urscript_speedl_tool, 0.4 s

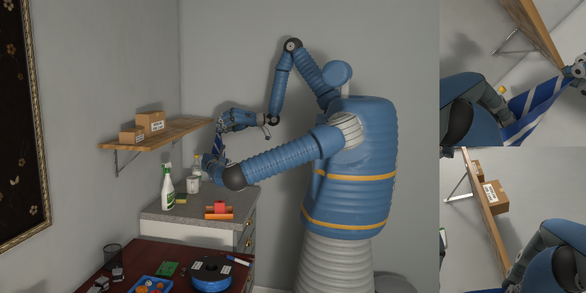R 6 348 2077, -79 49 38, -62 -61 -50, 0, tips 27 66 199, 37 87 201, 7 81 200, -22 81 193. L 24 521 2026, 58 21 79, 80 0 -60, 32, tips 26 -46 198, 37 -104 199, 7 -103 199, -22 -104 193. Camera 1637, 0 21 98, 100 0 0

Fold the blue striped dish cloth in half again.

speedl(in_tool([0.000, 0.000, 0.000, 0.00, 0.00, 0.00]), a=5) # right
rq_move(255) # right
set_thumb([0.000, 0.000, 0.000]) # right
set_index([0.000, 0.000, 0.000]) # right
set_middle([0.000, 0.000, 0.000]) # right
set_ring([0.000, 0.000, 0.000]) # right
speedl(in_tool([0.000, 0.001, -0.006, 0.00, 0.00, 0.00]), a=5) # left
rq_move(212) # left
set_thumb([0.001, -0.011, 0.000]) # left
set_index([0.000, 0.008, 0.000]) # left
set_middle([0.000, 0.011, 0.001]) # left
set_ring([0.000, 0.010, 0.000]) # left
